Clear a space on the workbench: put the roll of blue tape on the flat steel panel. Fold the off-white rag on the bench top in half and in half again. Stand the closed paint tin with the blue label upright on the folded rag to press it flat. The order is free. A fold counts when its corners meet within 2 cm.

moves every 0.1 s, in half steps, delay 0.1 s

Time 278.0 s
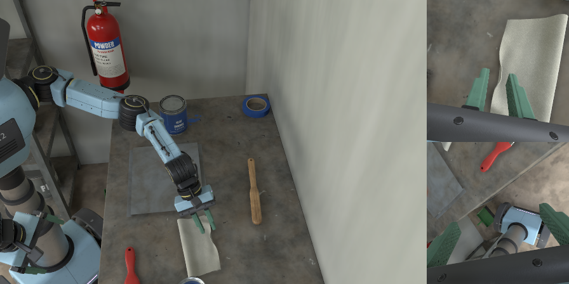C546 R390731387528589536475543413110e307712367 L485776427536586463407530480025e424731509

L491500516498468514500
L491500516498466514500
L491500516498464514500
L490500514498464514503
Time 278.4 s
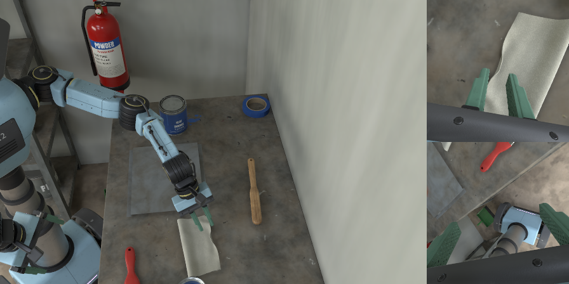C546 R390731387528589536475543413110e307712367 L484776430536589471412521458025e424731509

L490500514498464514500
L489500516498464514500
L491500516498464514500
L491502516498464514504e499492496
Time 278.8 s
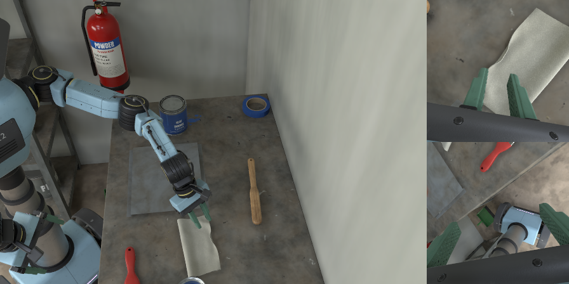C546 R390731387528589536475543413110e307712367 L481776434533592479427511432028e424731508

L490502514498464514500e499490496
L489502516498464514500
L489502518498466514500
L487500517498466514500
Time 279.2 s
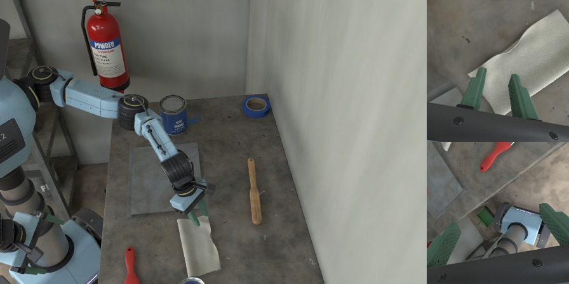C546 R390731387528589536475543413110e307712367 L479776436528595485444504417032e424729508

L487500517498464514500
L488502515498464514505
L490502514498464514500
L490500514498464514497
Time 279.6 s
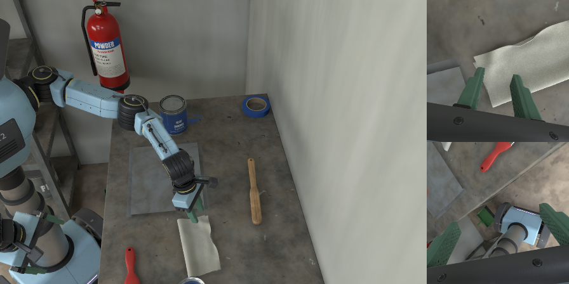C546 R390731387528589536475543413110e307712367 L477777440522597490468498405037e424729508

L490500514498464514500
L491504512498466514500
L491506510498466516500
L491506510498464516500
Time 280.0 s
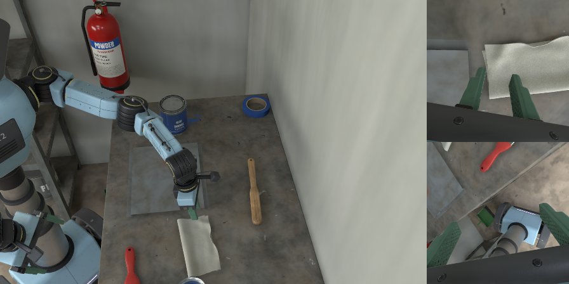C546 R390731387528589536475543413110e307712367 L475777443513599494494494400034e423729506

L492508506498464514500
L495510505499470512500
L498506501498482506500
L500502500
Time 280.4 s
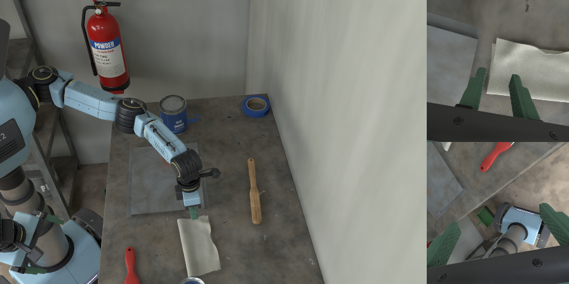C546 R390731387528589536475543413110e307712367 L473779444505600494520493402034e422730504

hold
hold
L497518495500498500500
L494534492
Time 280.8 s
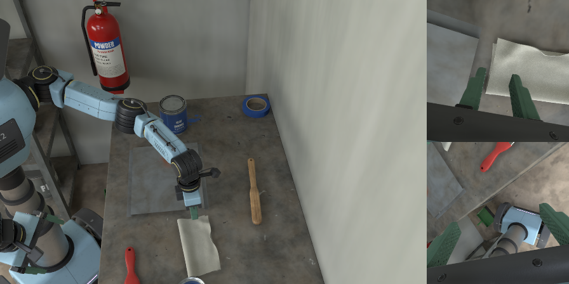C546 R390731387528589536475543413110e307712367 L473779444505600494520493402034e422730504

L493540494500498500500
L497534497500498500500
L499528498500498500500
L501524498500498500493
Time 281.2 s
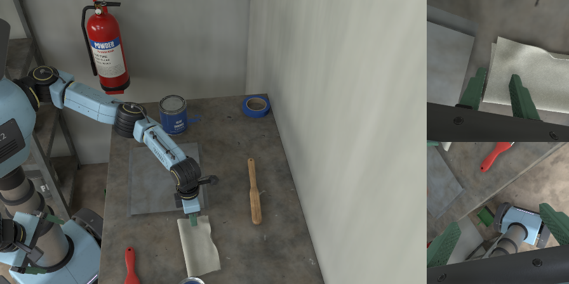C546 R390731387528589536475543413110e307712367 L472787443505600494522493403034e421734503

L501514496
L502504492498500499493
L503504490496502499500
L500502492496502499490
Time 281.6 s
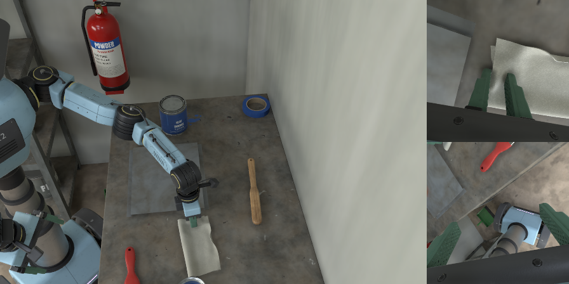C546 R390731387528589536475543413110e307712367 L472789442505600494523493403020e421735502

L500504492496500499490
L503502490496500499497
L503502490494500498500
L503502488
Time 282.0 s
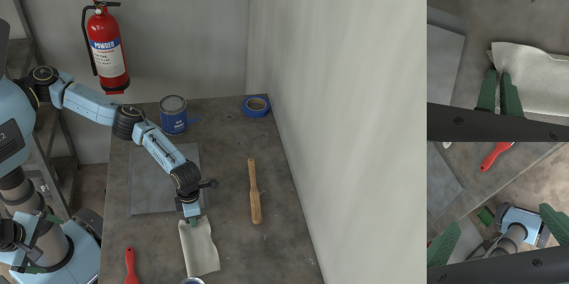C546 R390731387528589536475543413110e307712367 L473789440506599491522490403006e420735502

L502502494498500499495
L502502494498500499500
L501502496
L500498500
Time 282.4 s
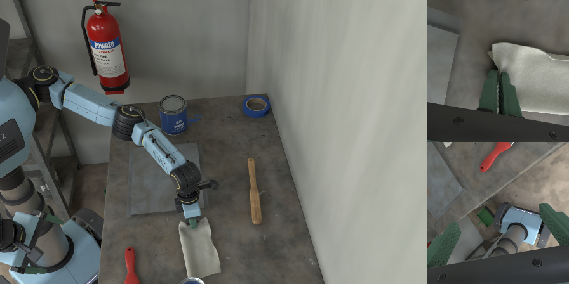C546 R390731387528589536475543413110e307712367 L473789439506599489522488403004e420735501

L499484504507500504500
L500470508512500508500
L498462506514500508500
L497464510515500506500
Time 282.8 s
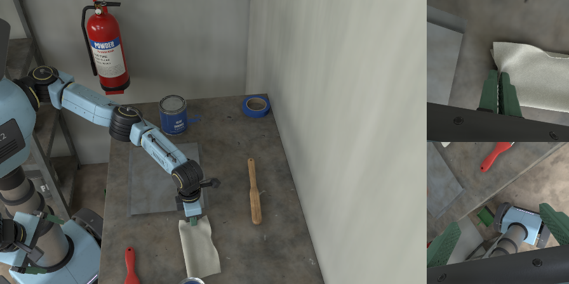C546 R390731387528589536475543413110e307712367 L473785440503600494522494403004e419731497

L498476508509500505500
L499490504e480478468
L499498502502500501500
L500500500
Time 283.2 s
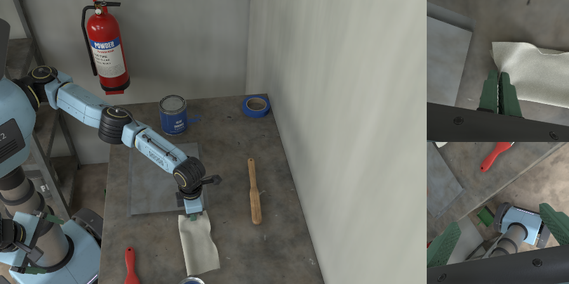C546 R390731387528589536475543413110e307712367 L472781441500600500522500403004e414724487

hold
hold
L499500510
L495500526
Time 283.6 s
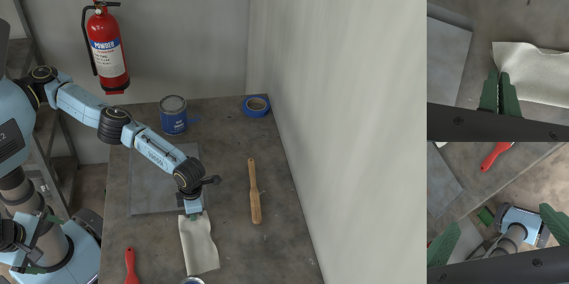C546 R390731387528589536475543413110e307712367 L472781441500600500522500403004e413724486

L494504538e544534591
L490502545e534524586
L483502553e531520591
L484502564e524524594
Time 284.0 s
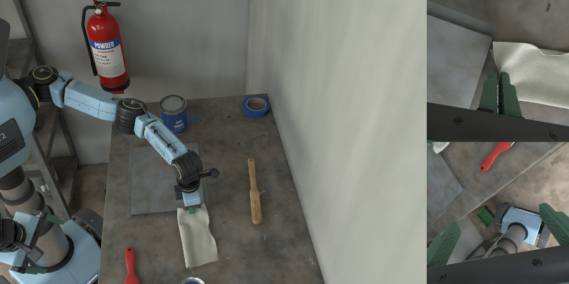C546 R390731387528589536475543413110e307712367 L471781449501600500522500403004e422730504

L487502569e517518588
L491500564
L491500556
L492502535
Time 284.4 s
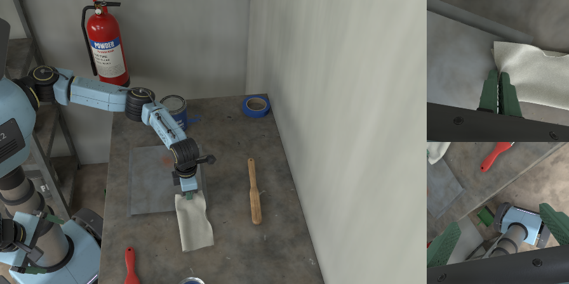C546 R390731387528589536475543413110e307712367 L468781463500600500522500403004e427734523

L498500514
hold
hold
hold
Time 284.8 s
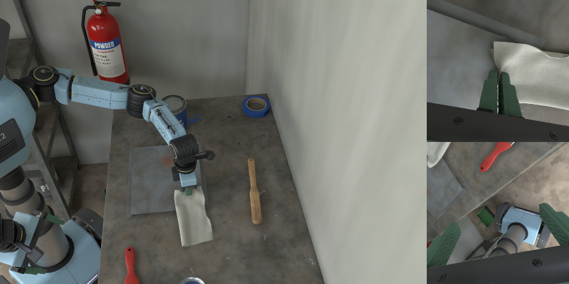C546 R390731387528589536475543413110e307712367 L468781466500600500522500403004e427735528

L504500493514500502500
L504498485528500505500
L505496474536500506500
L506496471534500503500
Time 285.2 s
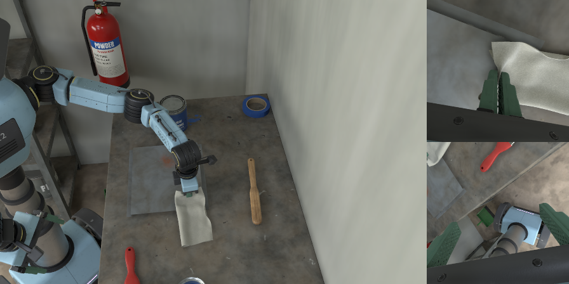C546 R390731387528589536475543413110e307712367 L468781464497599513522513403004e426733520

L508496455514500495500
L514498435489500487500
L520502427474502482500
L521504425465502482500
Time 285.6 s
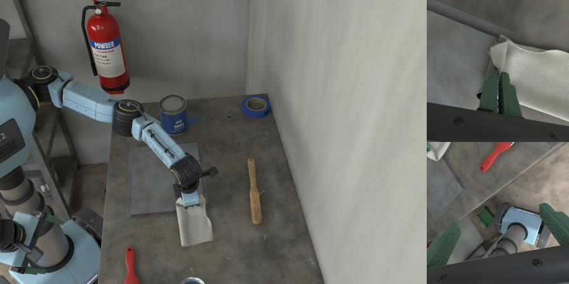C546 R390731387528589536475543413110e307712367 L471781453502598517523516404004e421728500

L519508424463500484500
L515514423462500486500
L512516425464500488500
L512516433465500490500
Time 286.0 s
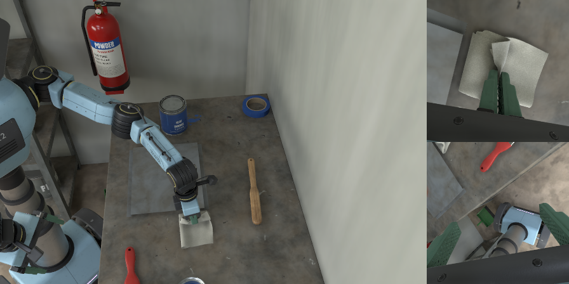C546 R390731387528589536475543413110e307712367 L474783437513599492523489403004e420731499

L510518449473500493500
L506516464481500495500
L503512480
hold
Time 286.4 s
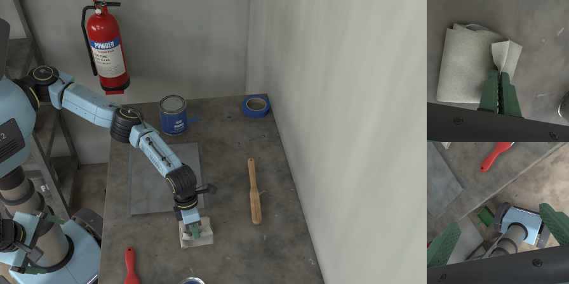C546 R390731387528589536475543413110e307712367 L476787427517595475522471407004e419735498

hold
hold
L500496494498500499500
L500494485497498497500
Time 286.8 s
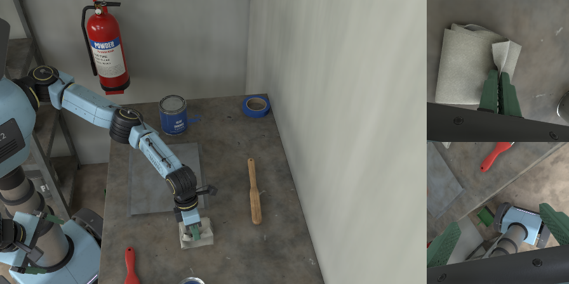C546 R390731387528589536475543413110e307712367 L476786426517595475522471407004e419735498

L499492481497498495500
L498492483500500494500
hold
L499498498
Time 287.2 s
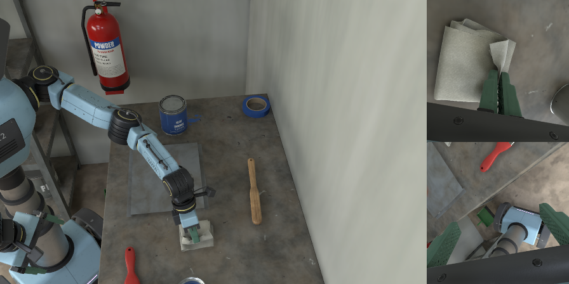C546 R390731387528589536475543413110e307712367 L476785423521594474522469407004e418734496

hold
hold
L504500495496498499514
L506498487492498498524
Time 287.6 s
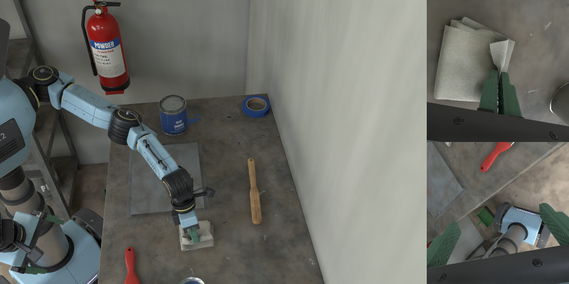C546 R390731387528589536475543413110e307712367 L476785423521594473522469407005e418734496

L505498483490500499500
L506496479488502497505
L504494478488500497500
L503490480488500497500
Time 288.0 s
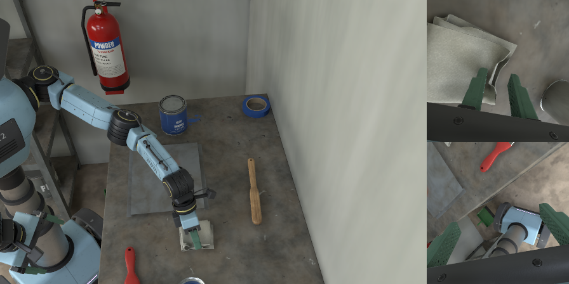C546 R390731387528589536475543413110e307712367 L477784419523591466521462410030e418735496

L502474492
L499458502
L498450506e512474516
L498454506
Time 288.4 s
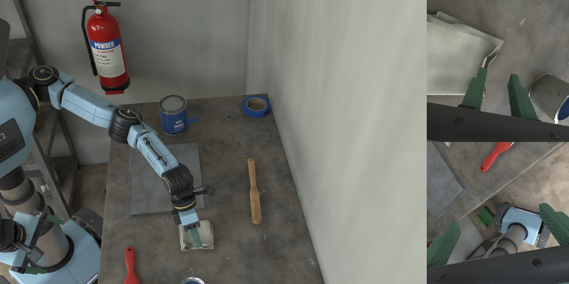C546 R390731387528589536475543413110e307712367 L477777417523590462521458412030e418734497

L499472504
hold
hold
hold
L508506500507504489503
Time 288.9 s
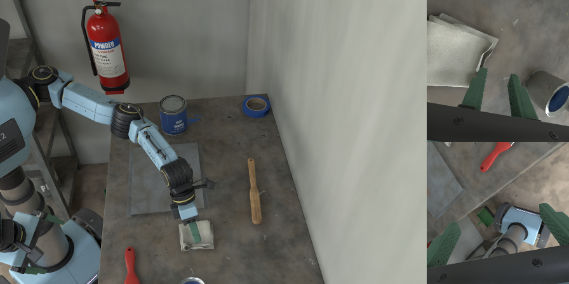C546 R390731387528589536475543413110e307712367 L477773418523590463521458412030e420730499

L514514502517508478500
L519518499520508472495
L519520497521510470494
L521518498521510470500
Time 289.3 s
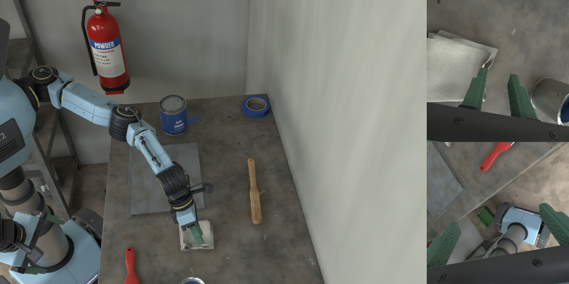C546 R390731387528589536475543413110e307712367 L480776418536589471510466407027e419730497

L521518500521510470500
L519518499521510470500
L516520500520508472500
L511520499514506481500
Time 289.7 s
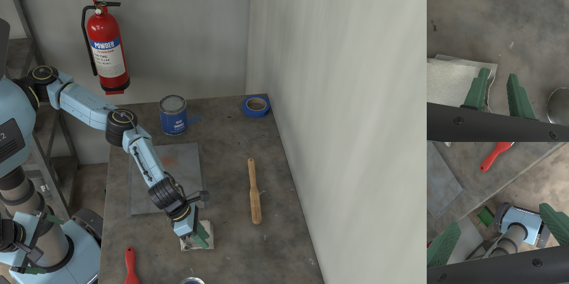C546 R390731387528589536475543413110e307712367 L484780418553583481497480402027e416732492

L506522500507502491503
L502524499503500497500
L500524500501500498489
L499516502500500500500
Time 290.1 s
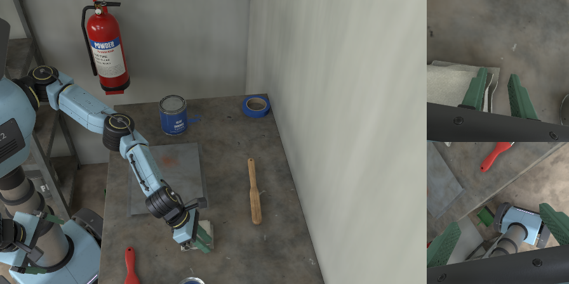C546 R390731387528589536475543413110e307712367 L485785418558580485494485401030e414734489

L500506506500500500486
L500502506
L502502507500500500494
L501500504499500502494
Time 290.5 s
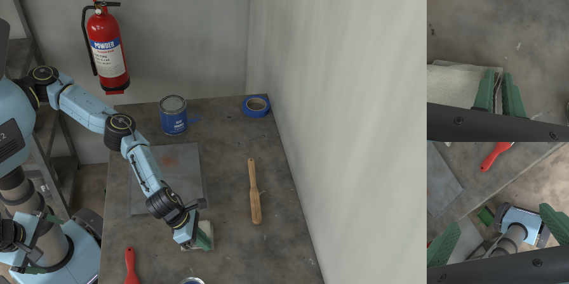C546 R390731387528589536475543413110e307712367 L485786419558580484494485401006e414735491

L501500504499500502495
L501500504500500500500
hold
L499500502
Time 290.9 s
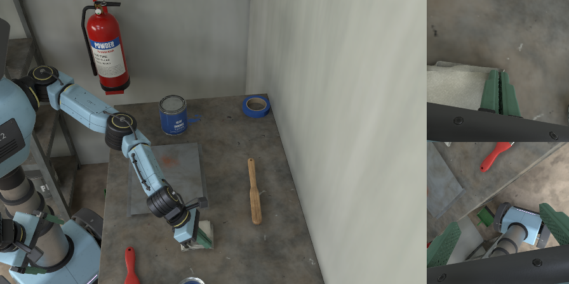C546 R390731387528589536475543413110e307712367 L486786420558580484494485401002e415735492

L499498502
L499490504
L498482506
L497486512
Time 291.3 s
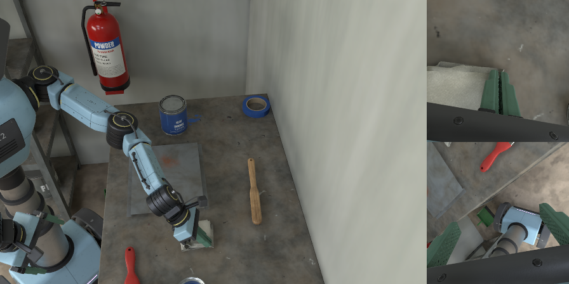C546 R390731387528589536475543413110e307712367 L486785420558580484494485401002e416735493

L496498515
L497510510
L501514502
hold
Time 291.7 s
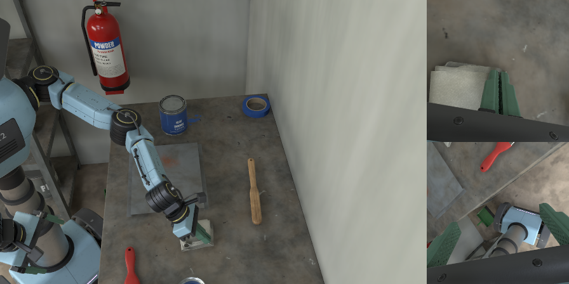C546 R390731387528589536475543413110e307712367 L485785423558580484494485401002e418736497

L500502500
hold
hold
L500500494500500500515
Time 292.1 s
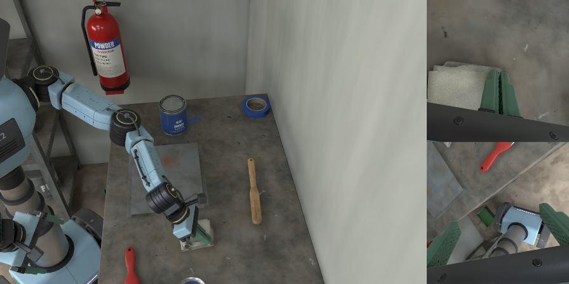C546 R390731387528589536475543413110e307712367 L485785423558580484494485401002e418736497

L499500487500500500518
L499500481
L498500477
L498500479
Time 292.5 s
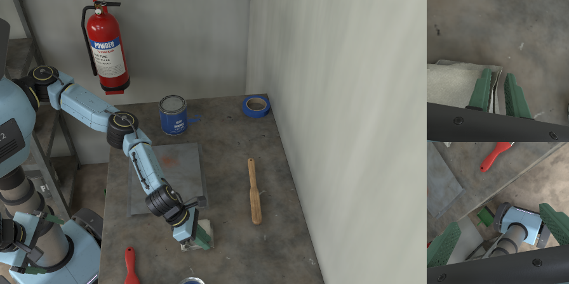C546 R390731387528589536475543413110e307712367 L485786420558580484494485401020e416736494

L498496483498500501500
L498482491495498505500
L496466499490494508508
L497464503484490514500
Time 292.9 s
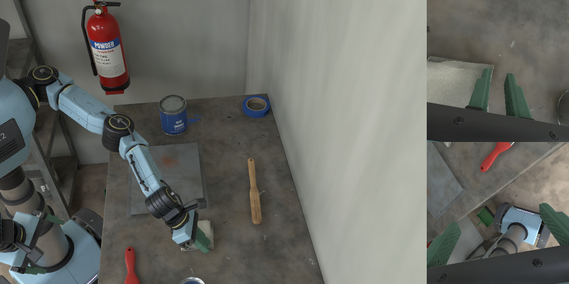C546 R390731387528589536475543413110e307712367 L484783417556581483495482402020e414734489

L500470506478486521511
L501472504474486526500e515480521
L501472504474486526505
L501472504475486524500
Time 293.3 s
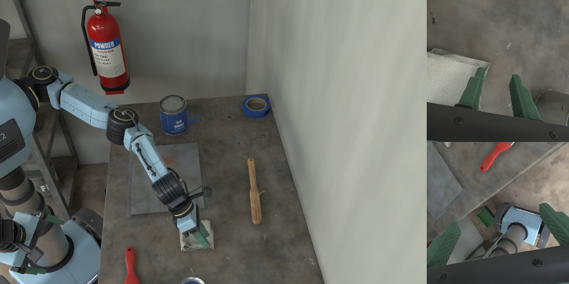C546 R390731387528589536474543413110e307712367 L484776418545585474509467406040e417731493

L499476504477486523500
L499486502486492515500
hold
L500500500
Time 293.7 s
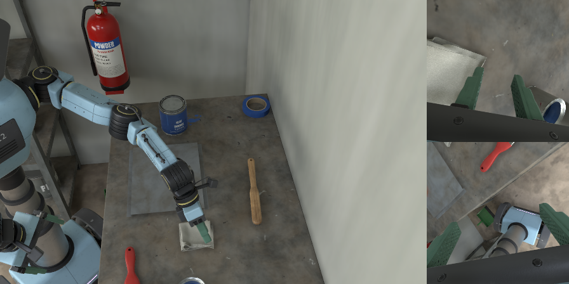C546 R390731387528589536475543413110e307712367 L484772418536587465521456412040e419729496

hold
L499496504501500498509
L495478519502502499500
L489458539505504497514
L486436560507504498500
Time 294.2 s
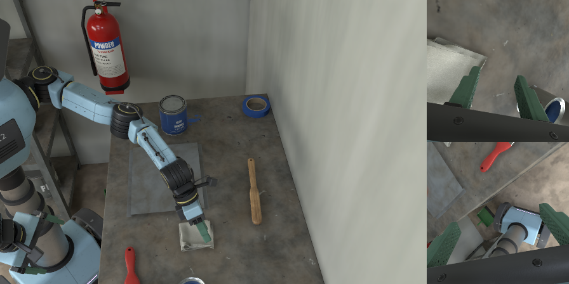C546 R390731387528589536475543413110e307712367 L484770420537587466520457412049e420729499

L482426574509506496509
L481430584511508497500
L479442592511508497508
L476462603511508497500
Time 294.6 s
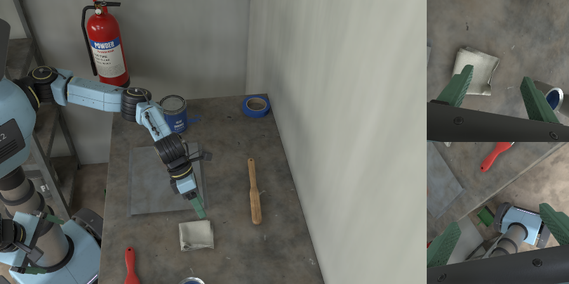C546 R390731387528589536475543413110e307712367 L480756435538587470515462409067e426726516

L474478611511508497509e508494606
L473492613511508497500e502492606
Re498494499 L472496609511508497509
L470498608511506497500
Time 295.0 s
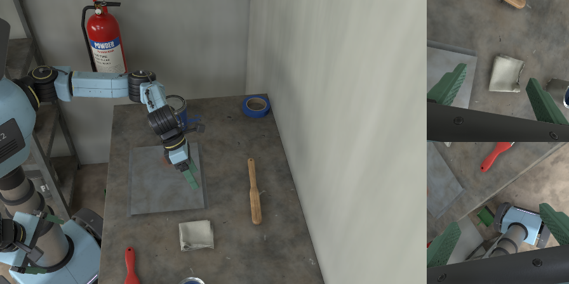C546 R390731387528589536475543413110e307712367 L475750457540588474508468405084e428724538

L470496608511506499509
L472502610511508499500
L476504612511508497508
L476506612511508497500
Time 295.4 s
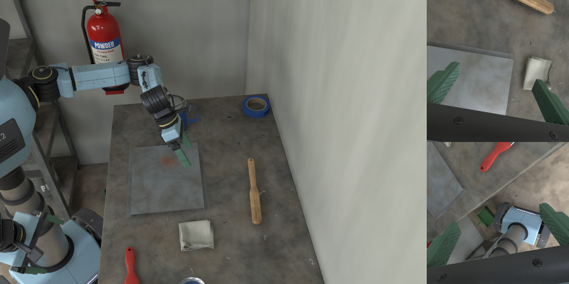C546 R390731387528589536475543413110e306712367 L469749481541589479503475403102e424724560

L474502609511506497500
L472498609511506497500
L472496609511508499500
L476498610511508499500
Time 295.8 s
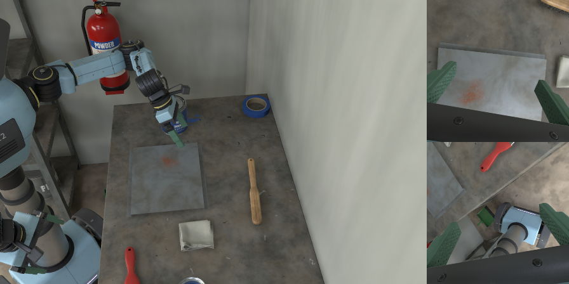C546 R390731387528589536475543413110e306712367 L463750504543589484497483401110e414721580

L480502611511506497500
L479506608511506497500
L475508605509508496500
L473510605509508496500
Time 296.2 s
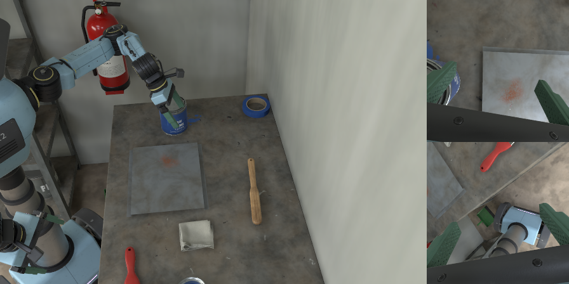C546 R390731387528589536475543413110e306712367 L458750528544589488491491401110e397716597

L474510603509506496500e405484551
L479510592509504498500
L486508573507504498500
L493506542
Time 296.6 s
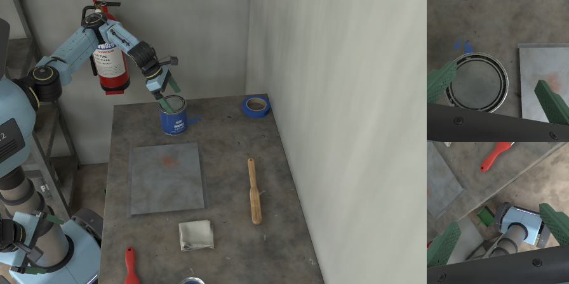C546 R390731387528589536475543413110e306712367 L453752549546588492486498401110e377712609

hold
L501500502502500501500
L502500501
L500502500
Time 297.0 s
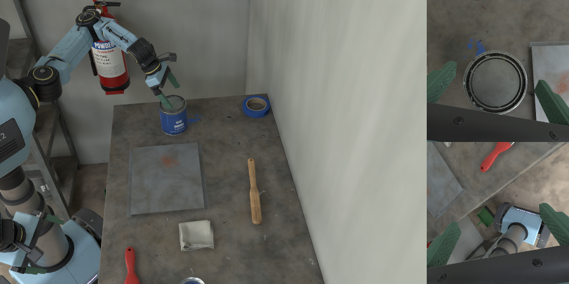C546 R390731387528589536475543413110e306712367 L452753555547588493485500401110e373711610

L499512498
L499524498
L499532498
L501536498
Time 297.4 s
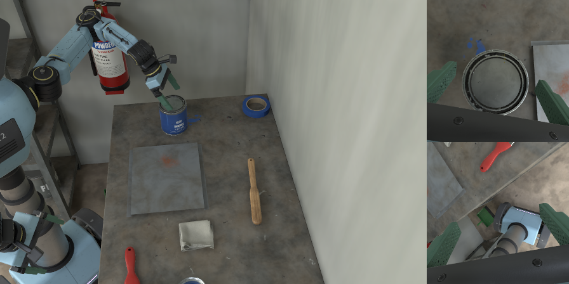C546 R390731387528589536475543413110e306712367 L452755554546588493485500401110e373711610

L504544499
L509552498
L509556498
L505552497
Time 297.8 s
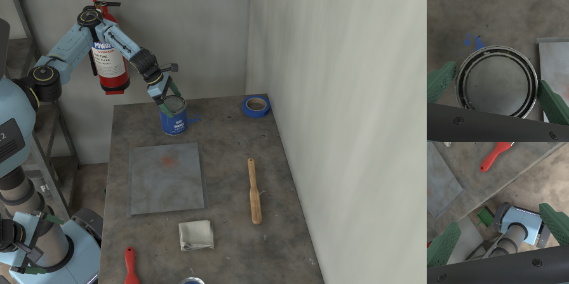C546 R390731387528589536475543413110e306712367 L453765554546588493485500401110e374711610

L502532499
hold
L500502500
L500500500500500500460
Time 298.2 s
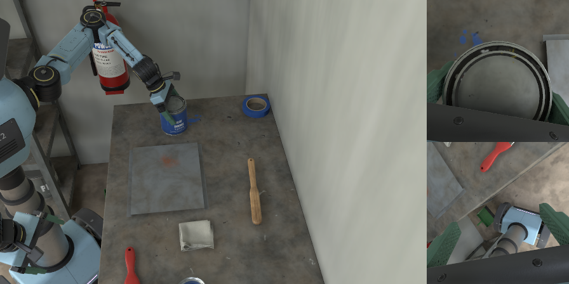C546 R390731387528589536475543413110e306712367 L454772554547588493485500401110e375711609

L500500500500500500460
L500500500500500500460
L499500502500500500490
L499496502500500500490
L500474500500500500490
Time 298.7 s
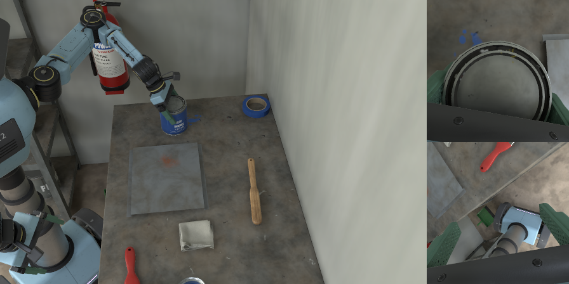C546 R390731387528589536475543413110e306712367 L454772553546588493485500401102e375711609

L500448500e496502501
L501428498e496504501
L499426498e495506503
L500452500e498504501
